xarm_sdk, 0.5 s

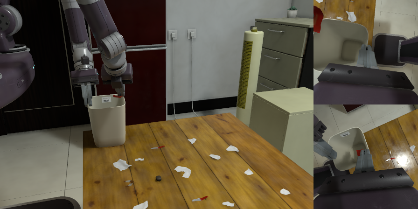R 430 12 787, 14 55 -82, 97 -23 1, 1. L 313 67 738, 2 -58 -82, -100 6 -6, 3. Camera 336 -875 1092, 23 90 -37, 97 -25 -2
right.set_servo_cartesian([430.3, 12.1, 787.0, 179.5, -34.5, 76.8])
right.set_gripper_position(5)
left.set_servo_cartesian([313.0, 66.7, 738.0, -175.8, -35.1, -95.7])
left.set_gripper_position(24)

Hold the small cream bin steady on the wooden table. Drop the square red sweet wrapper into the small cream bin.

right.set_servo_cartesian([386.6, 55.4, 731.8, 180.3, -34.6, 82.0])
right.set_gripper_position(0)
left.set_servo_cartesian([313.3, 66.9, 737.2, -175.9, -34.9, -95.6])
left.set_gripper_position(0)
